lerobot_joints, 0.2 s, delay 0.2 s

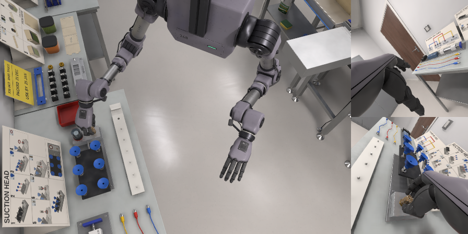R joints -4 24 103 32 -62 -16, 459 -365 82, 0 -2 -100, 95 32 -1, 25, tips 15 27 124, 22 67 125, 5 67 125, -11 40 66, -27 38 59. L joints -30 12 134 -2 -37 14, 398 300 220, 50 0 -87, -87 0 -50, 96, tips 15 12 123, 26 -105 124, 5 -106 125, -16 -106 122, -40 -102 103. Torso joints 617. Base. Camera 847 281 1306, -45 -22 -87, -46 89 1
{"right_j1.pos": -3.7, "right_j2.pos": 23.9, "right_j3.pos": 102.5, "right_j4.pos": 32.4, "right_j5.pos": -62.1, "right_j6.pos": -15.5, "right_grip.pos": 26, "right_thumb_x.pos": 15.1, "right_thumb_y.pos": 26.9, "right_thumb_z.pos": 124.2, "right_index_x.pos": 22.3, "right_index_y.pos": 67.2, "right_index_z.pos": 125.3, "right_middle_x.pos": 5.0, "right_middle_y.pos": 66.5, "right_middle_z.pos": 125.4, "right_ring_x.pos": -11.3, "right_ring_y.pos": 39.9, "right_ring_z.pos": 65.6, "right_little_x.pos": -27.1, "right_little_y.pos": 37.8, "right_little_z.pos": 59.5, "left_j1.pos": -29.6, "left_j2.pos": 12.1, "left_j3.pos": 133.7, "left_j4.pos": -2.2, "left_j5.pos": -37.1, "left_j6.pos": 14.0, "left_grip.pos": 100, "left_thumb_x.pos": 15.0, "left_thumb_y.pos": 12.0, "left_thumb_z.pos": 123.1, "left_index_x.pos": 25.9, "left_index_y.pos": -105.4, "left_index_z.pos": 124.4, "left_middle_x.pos": 5.0, "left_middle_y.pos": -106.2, "left_middle_z.pos": 125.3, "left_ring_x.pos": -16.1, "left_ring_y.pos": -106.4, "left_ring_z.pos": 121.7, "left_little_x.pos": -39.7, "left_little_y.pos": -102.0, "left_little_z.pos": 103.2, "t1.pos": 616.5, "forward.pos": 0.0, "left.pos": 0.0, "turn_left.pos": 0.0}

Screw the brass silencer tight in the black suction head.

{"right_j1.pos": 10.1, "right_j2.pos": 29.5, "right_j3.pos": 86.9, "right_j4.pos": 63.6, "right_j5.pos": -84.3, "right_j6.pos": -69.5, "right_grip.pos": 26, "right_thumb_x.pos": 15.2, "right_thumb_y.pos": 27.0, "right_thumb_z.pos": 124.2, "right_index_x.pos": 21.9, "right_index_y.pos": 67.3, "right_index_z.pos": 125.2, "right_middle_x.pos": 5.0, "right_middle_y.pos": 66.7, "right_middle_z.pos": 124.7, "right_ring_x.pos": -11.5, "right_ring_y.pos": 40.5, "right_ring_z.pos": 65.4, "right_little_x.pos": -27.1, "right_little_y.pos": 37.8, "right_little_z.pos": 59.6, "left_j1.pos": -29.6, "left_j2.pos": 12.0, "left_j3.pos": 133.7, "left_j4.pos": -2.3, "left_j5.pos": -37.2, "left_j6.pos": 13.9, "left_grip.pos": 100, "left_thumb_x.pos": 15.0, "left_thumb_y.pos": 11.9, "left_thumb_z.pos": 123.1, "left_index_x.pos": 25.9, "left_index_y.pos": -105.4, "left_index_z.pos": 124.4, "left_middle_x.pos": 5.0, "left_middle_y.pos": -106.2, "left_middle_z.pos": 125.3, "left_ring_x.pos": -16.1, "left_ring_y.pos": -106.4, "left_ring_z.pos": 121.7, "left_little_x.pos": -39.7, "left_little_y.pos": -102.0, "left_little_z.pos": 103.2, "t1.pos": 616.5, "forward.pos": -0.1, "left.pos": 0.1, "turn_left.pos": 0.0}
